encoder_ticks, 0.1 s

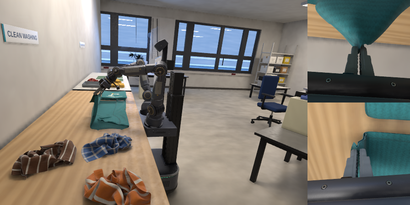R joints 10 14 13 97 -31 46 -76, 530 -273 893, 44 0 -90, -90 -1 -44, 3. L joints -59 4 -46 101 -37 40 28, 527 212 1008, 70 2 -71, -2 100 0, 3. Torso joints 339. Base. Camera 376 1491 1318, -21 -94 -28, -98 20 7
2162,2205,2192,3157,1695,2571,1179,3,1376,2098,1529,3193,1632,2502,2371,3,339,0,0,2048

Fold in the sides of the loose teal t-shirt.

2171,2173,2188,3209,1692,2521,1190,6,1327,2041,1543,3257,1485,2538,2536,0,339,0,0,2048
